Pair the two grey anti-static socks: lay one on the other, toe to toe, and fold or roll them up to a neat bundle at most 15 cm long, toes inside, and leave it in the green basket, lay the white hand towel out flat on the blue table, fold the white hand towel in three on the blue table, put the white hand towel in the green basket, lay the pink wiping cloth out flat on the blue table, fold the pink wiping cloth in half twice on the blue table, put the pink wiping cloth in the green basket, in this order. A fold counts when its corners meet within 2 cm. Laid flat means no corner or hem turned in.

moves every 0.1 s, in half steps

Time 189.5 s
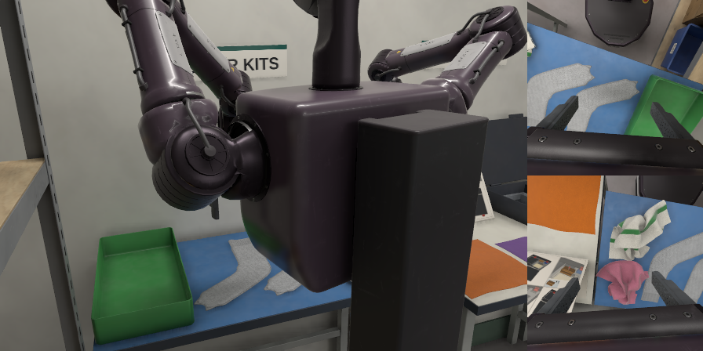C517 R587590541500600500415500448110e624499478 L485595476500600500415500448110e455479419

R500498497 L500498497
hold
R503500497
R507504495500502503500
R510510495499504507500
R513516498499504510500
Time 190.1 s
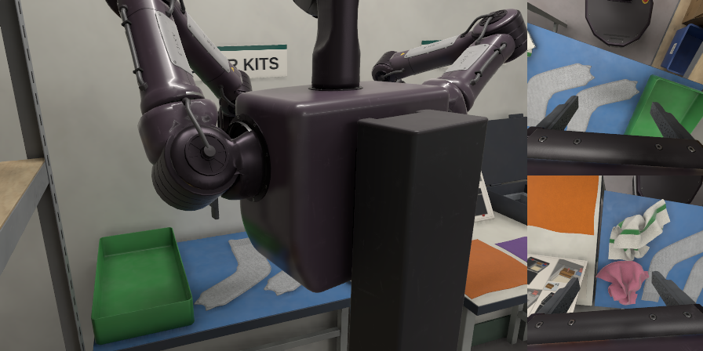C517 R589591541496600499414496450110e626501478 L485595476500600500415500448110e455479419

R514522497499504513500e525536499
R514530494498504514500e530544497
R510538493496504516500e530552500
R502544491495504517500e527560503
R494552489494502519500e524566506
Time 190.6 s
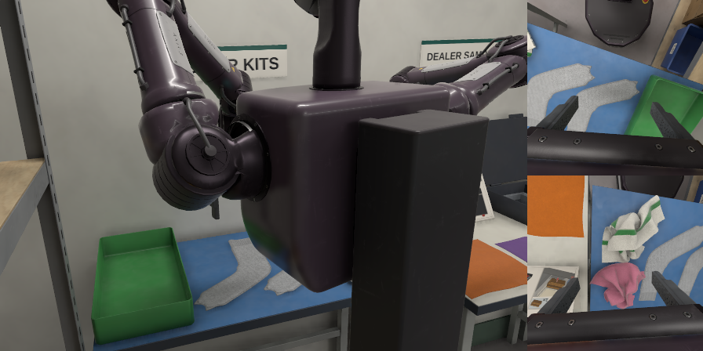C517 R591602540481598495414481453110e634513477 L485595476500600500415500448110e455479419

R481560485494498519500e520574511
R465566484494494521500e513580515
R450570484492490523500e504582522
R434570483492486520500e496586531
R419568479494482519500
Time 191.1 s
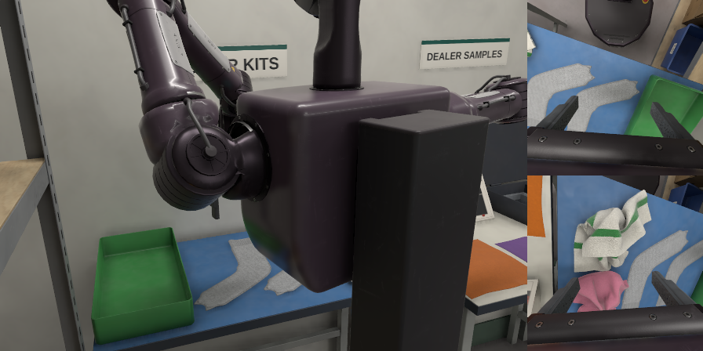C517 R578622536463592485424461448110e637534481 L485595476500600500415500448110e455479419

R404564477495476520500e473584541
R394556476496472519500e461576545 L498500496
R384546478498468514500e444560557
R383538476502464510500e436550558
R386528479506462508500e427536561
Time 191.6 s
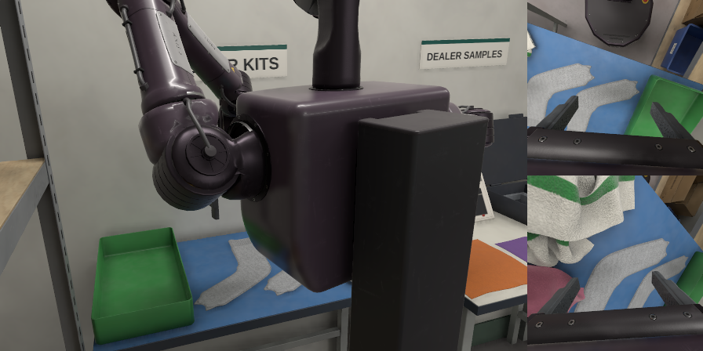C517 R547636530457585470450450429110e625553494 L485595476500600500415500448110e455479419

R392520479507460504500e420524557
R399510483511458500500e413510556
R410506485515456498500e413492553
R422500496518458495500e414480546
R435492503521460492500e414474540
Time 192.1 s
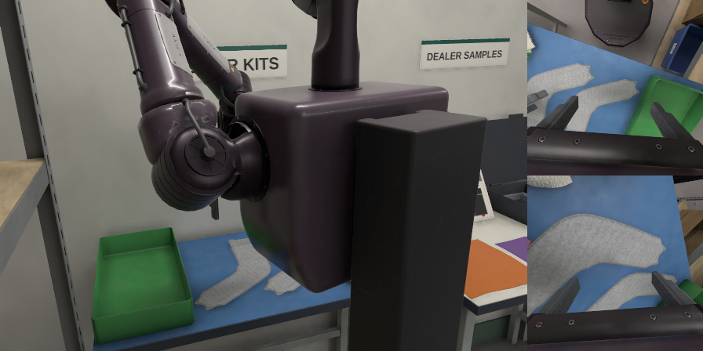C517 R522638528472590467483461409110e602554509 L485595476500600500415500448110e455479419

R445488509522462491500e415468533
R455484516524464489500e422460526
R466482523522468488500e426458518
R474478528522472488500e431458515
R478474529522476488500e439458507
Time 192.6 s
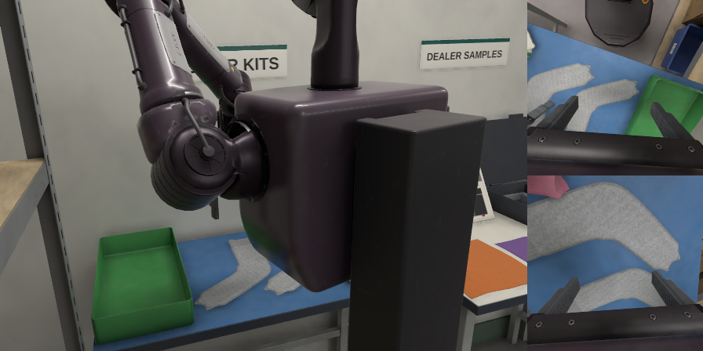C517 R511634535491598481510482402110e582542515 L485595476500600500415500448110e455479419

R484474529521480489500e449460505
R488476527518482489500e456466500 Le499502504
R492478523515486492500e463472499
R495482517511490494500e474480498
R498486511508494494500e474486498
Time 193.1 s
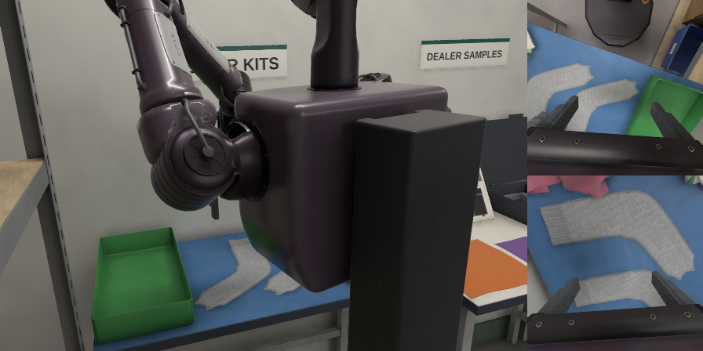C517 R509628542500600494523494403110e572533516 L485595476500600500415500448110e455479419

R500494503
R499496499
hold
R500498497
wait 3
R500496494
hold
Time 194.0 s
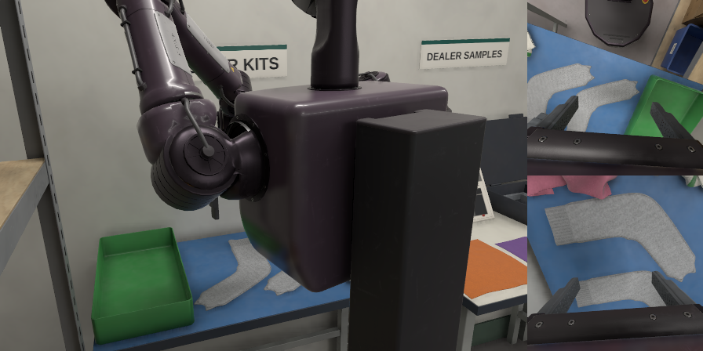C517 R509628542501600495523495403110e571532515 L485595476500600500415500448110e455479419

R500496494
hold
hold
hold
B501496501
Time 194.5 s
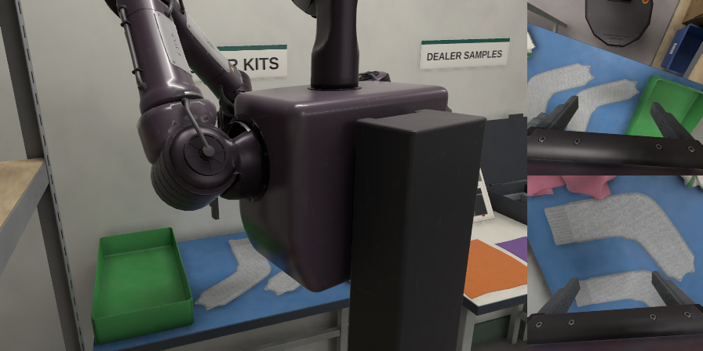C517 R509628542501600495523495403110e571532515 L485595476500600500415500448110e455479419

B505486503
B510473505
B513462506
B516454507
B518450508
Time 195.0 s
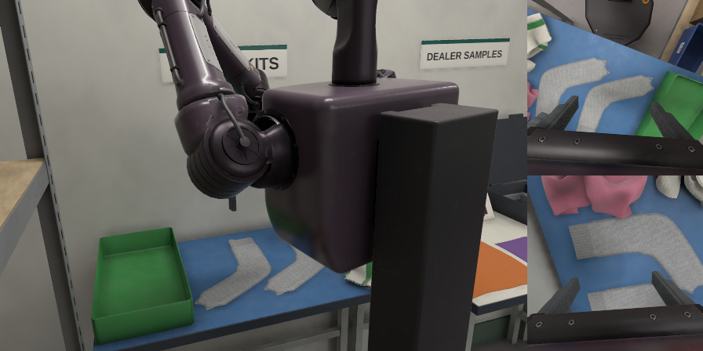C517 R518628557502600495525495403110e579532529 L496595491500600500416500446110e466479431

B518450509
R497496494501498501500 B516453509
B514459508
B511468506
B508479504
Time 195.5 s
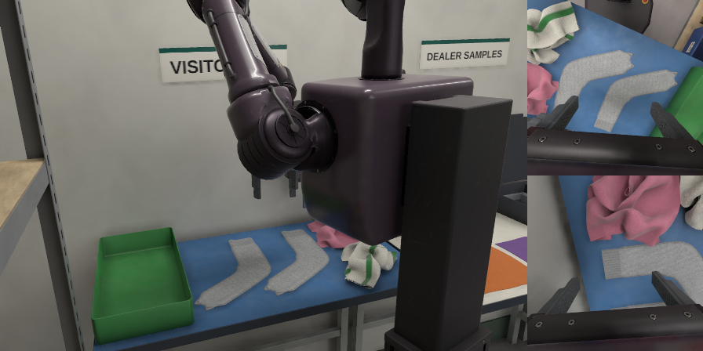C517 R529628576501600496529495404110e592532551 L509595508500600499417499443110e480479449

B503491501
hold
hold
hold
hold
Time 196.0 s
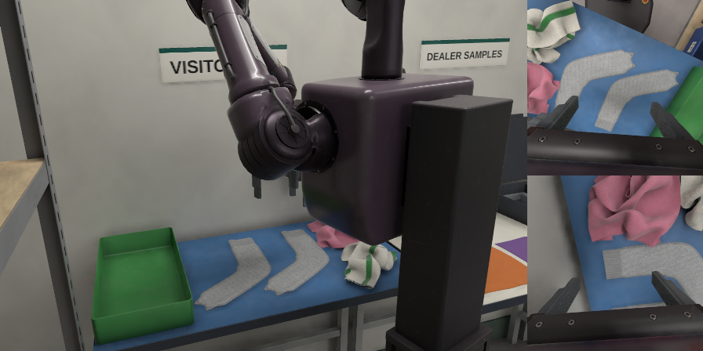C517 R529627575501600496529496404110e593532553 L508595508500600500418500443110e482479450

hold
R500502500 L500504500
R498510496e493516499 L498514496e499516501
R498522493e494528500 L498524493e499528501
R500524494e494530500 L500524494e499530501
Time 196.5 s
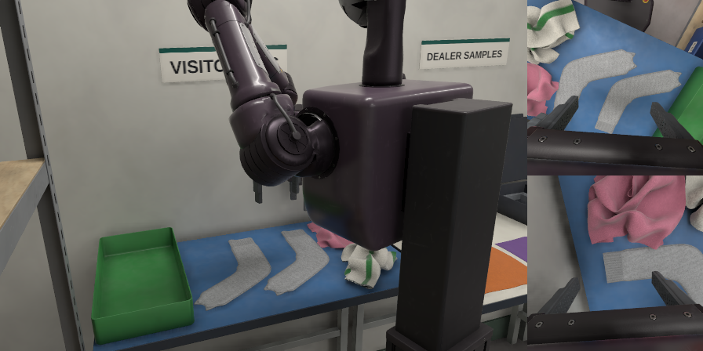C517 R529631576501600496529496404110e593535553 L509599509500600500418500443110e482482451

R499512499 L500512497e500518503
hold
hold
hold
hold
R500500497500500500460 L500506494500484500460
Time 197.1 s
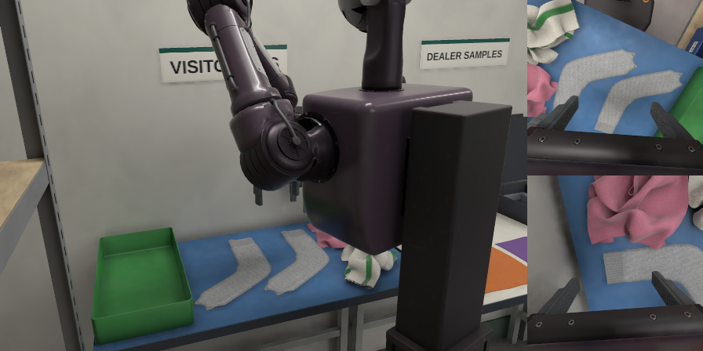C517 R529632576501600496529496404110e593537553 L509600509500600500418500443110e482484451

R500500497500500500460 L500510492500468500460
R497500497500500500460 L497516489501454499460
L497520486501442499500
R496498496 L498522485500434500500
R497498497500500500460 L498522485500432500460
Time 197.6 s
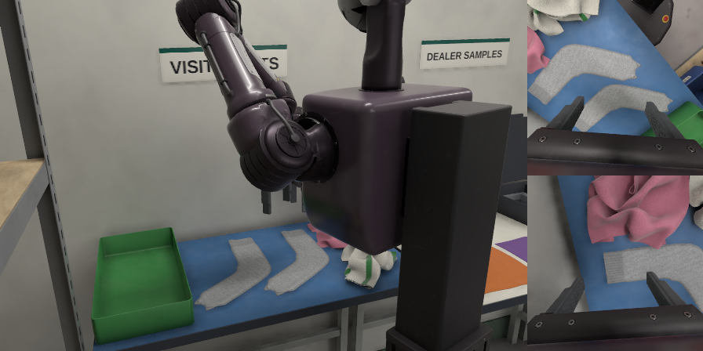C517 R528633576501600496529495404087e592538553 L508605506500600500453500412086e476488453

R497500497500500500461 L498522485501432499462
R497500497 L498522485501432499500
R497500497 L498522485500432500500e481522512
R497500497 L498522485501432499500e482522511
R497498497 L499522486501432499500e478524509
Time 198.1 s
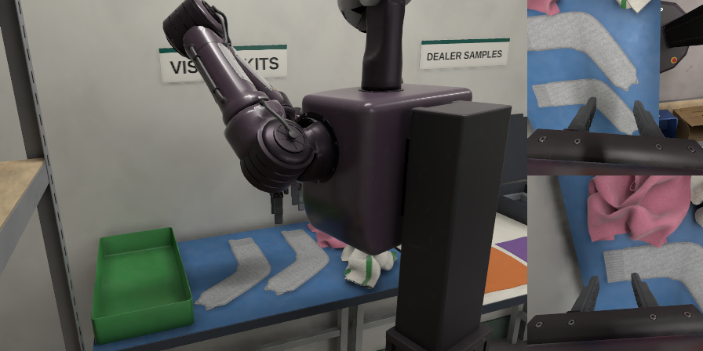C517 R528633576501600495529495404048e591538553 L508612503501600501517501402049e469494455

R497498497 L499524486500432497500e479526511
R496500499 L498524485499432499500e479528511
R496504499 L495524485500432500500e478530512
R497506497 L497528486501432499500e479532514
R498510496 L498534485500432497500
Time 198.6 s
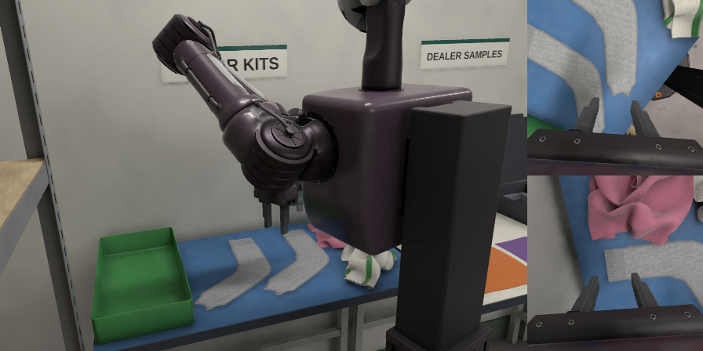C517 R526634576501600495529495404048e590538553 L507619499502600502574500433048e463501458

R500512497 L498536485499432499500
R499512499 L498536485499432499500
R496512499 L499536486501432499500
R497514497 L499536486501432499500e485536511
R497514497 L498536485499432499500e485538511
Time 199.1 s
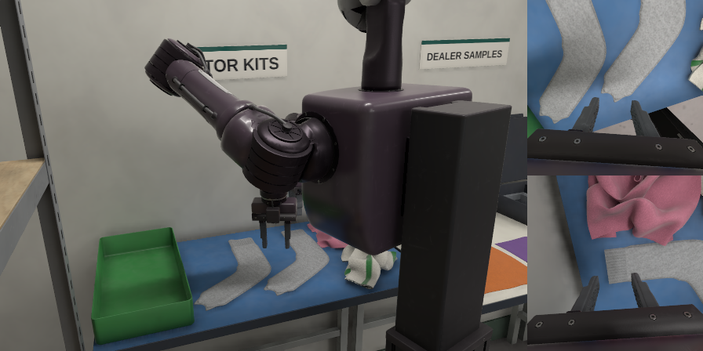C517 R526638576501600495529495404048e588541553 L507629496502600502600498493048e458512462

R499514499 L498536485499432499500e483540509
R499514499501502499500 L498534487500432497500e483540506
R497512497 L498536487500432497500e485540505
R497512497 L497536486500432497500
R499512499 L497532486499436499500
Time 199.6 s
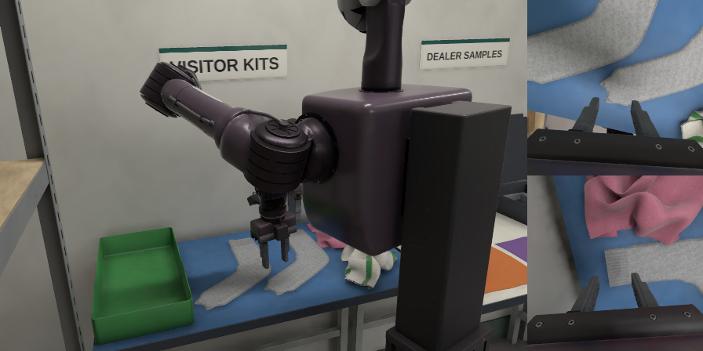C517 R525643577502600496528496404048e586543552 L506640493503600503583496556048e453523463

R499510499 L500526489500448500500
R500506497 L502520491500464500500
R500502497 L501510493500480500500
hold
L500498497
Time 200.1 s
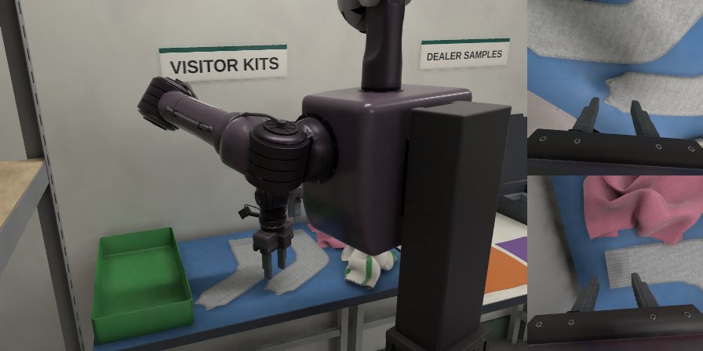C517 R524644577502600496528496404048e586544552 L506644491502600503563496578048e452529463

hold
hold
hold
L500498497
hold
L501498496
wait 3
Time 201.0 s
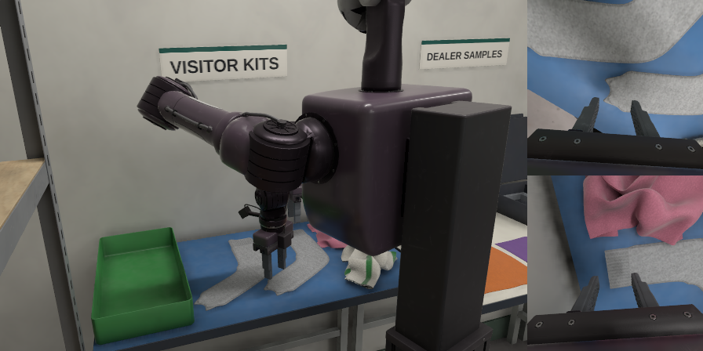C517 R524644577502600496528496404048e586544552 L506644491502600503563496578048e452529463

R498516496500500500494 L500518497501500499494
R498536496500498500500 L500538494
R498550496 L500548494500498500500e498550509
R497550494 L500550497e495556506
R498540496 L501542496
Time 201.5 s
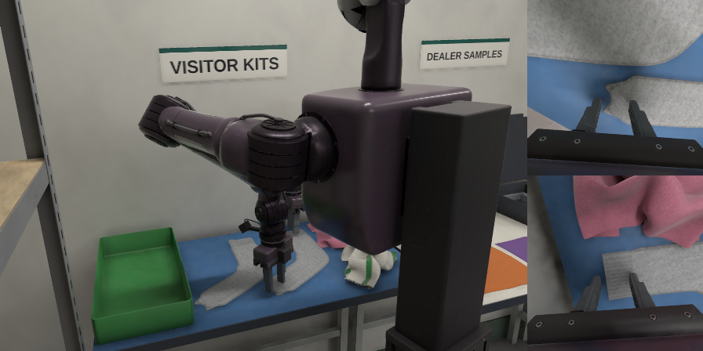C517 R524656576502600495529495404042e582550551 L506655490503600503562496578042e451538465

R500526497 L501526496
R503510497501500501500 L500512497
R503506497
hold
hold
R504506496500500500494 L503506500500500500494
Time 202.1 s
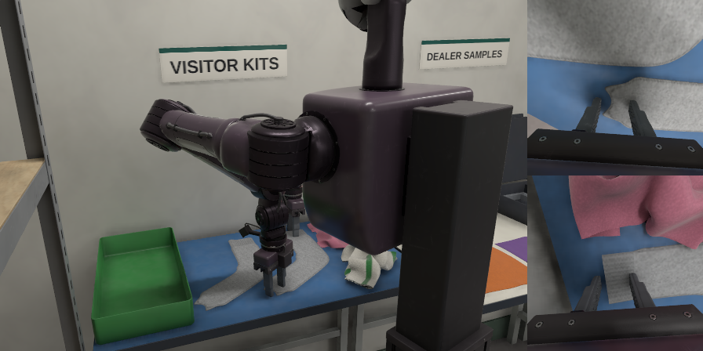C517 R523657576501600496529496404042e582551551 L506657490502600504562496578042e451541465

R504506493500500500488 L504506501500500500488
R504506490 L507504504
R505506488499500499482 L507504507501500499485
R507506487 L503504503
R505506491500500500492 L503504503500500500495
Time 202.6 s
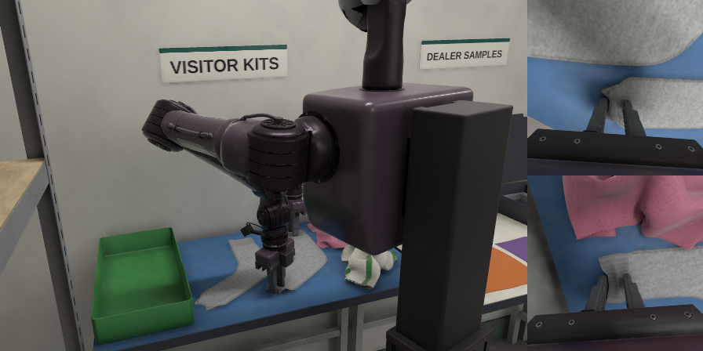C517 R524657575501600496529495404024e582551551 L507657491503600504562495578024e452541466

R504506490 L504504504
R505506491501500501494 L504504504499500501494
R505506488 L504504504
R505506491501500499496 L506504503500500500496
R505506488 L506504503
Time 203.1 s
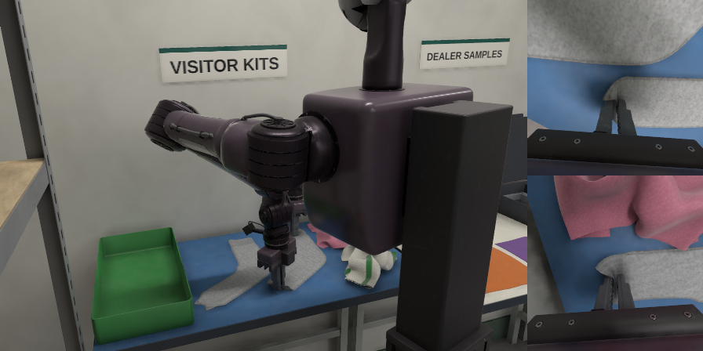C517 R524657573501600496529496404006e584551552 L508657493503600504562495578007e453541467

R504506490500500500497 L503504503499498499497
R505506488 L504504504
R507506490499500499503 L504504504499500501504
R505506491499500499495 L504504501500500500495
L501504499500500500500
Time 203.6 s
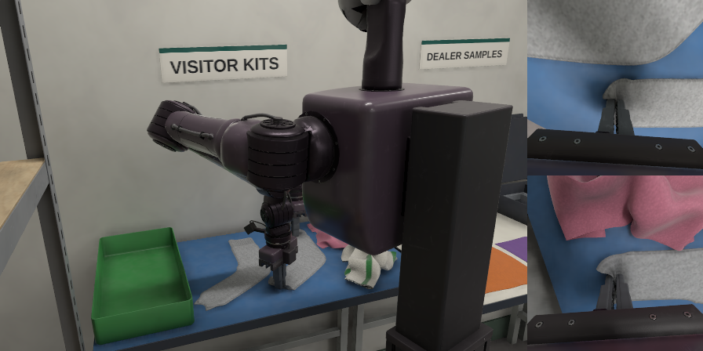C517 R525657571501600496529496404005e585551552 L509657494503600504562495578003e454542468

hold
hold
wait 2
R504504496 L500502497
R504500496 L500498497
R504494496 L500492497
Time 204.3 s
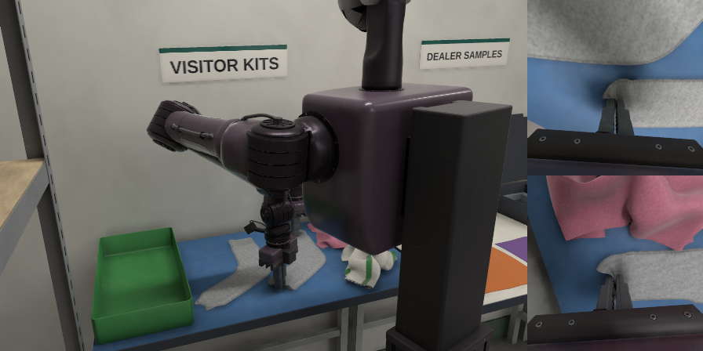C517 R525657571501600496529496404003e585551552 L509657494503600504562495578003e454541468

R501484496 L501484499
R501482496 L501484499
hold
hold
hold
hold
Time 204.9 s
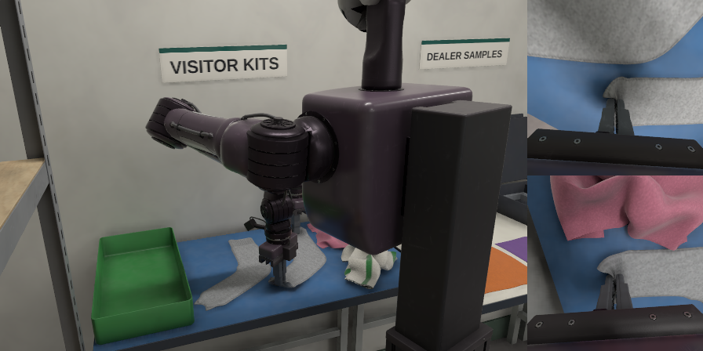C517 R525655571501600496529495404003e586550552 L509654494503600503562496578003e453540468

hold
R498476493503498500500 L499478499499500501500
R495452487504500501500 L496452499497500503500
R486432479506500503500e503462503 L489432498496500504500e500450489
R476422470506500503500 L483424495494500503500e491442478
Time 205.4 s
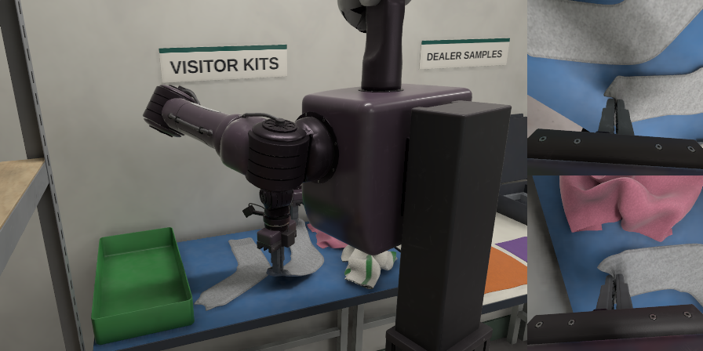C517 R523643568500600499529499404003e588544553 L507643494500600501562499578003e453533466

R465420462 L471422490
R454424455e463460490 L458426483
R443436450e448458485 L445438474
R434450450 L436452466
R429470450 L431470460
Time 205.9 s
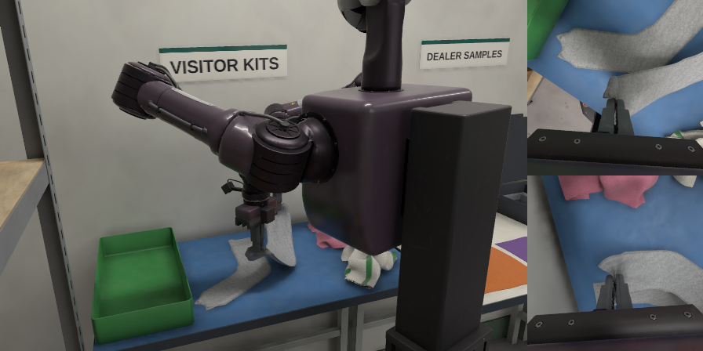C517 R508626556500600500529500404003e580533550 L493626488501600501562499578003e444521449

R426488456 L426488459
R431516472 L429516465e473510437
R437542491 L434542474e476534456
R447564511 L441562487e470568462
R454576523 L446576494e473588470
